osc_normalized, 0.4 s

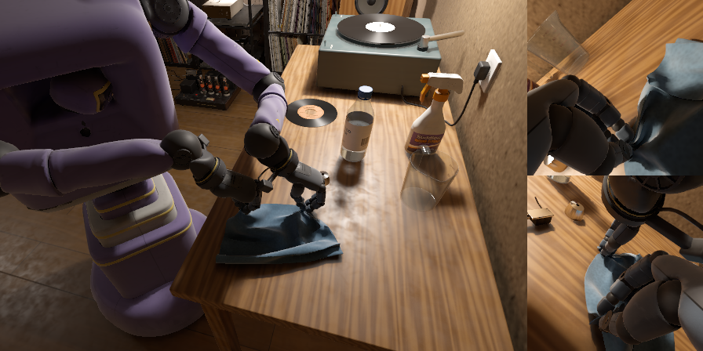R 464 251 53, -9 4 -100, 59 80 -2, 0, tips 16 32 106, 26 43 107, 7 43 107. L 510 389 15, 3 2 -100, -52 -85 -3, 0, tips 17 -28 105, 26 -40 106, 7 -40 106. Camera 883 89 566, -65 33 -69, 48 87 -4

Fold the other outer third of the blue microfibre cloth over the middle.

[0.000, 0.000, 0.000, 0.000, 0.000, 0.000, 1.00, 0.000, 0.000, 0.000, 0.000, 0.000, 0.000, 0.000, 0.000, 0.000, 0.064, 0.009, 0.100, 0.007, 0.045, 0.002, 1.00, 0.006, -0.004, 0.001, 0.000, 0.008, -0.005, 0.000, 0.008, 0.002]
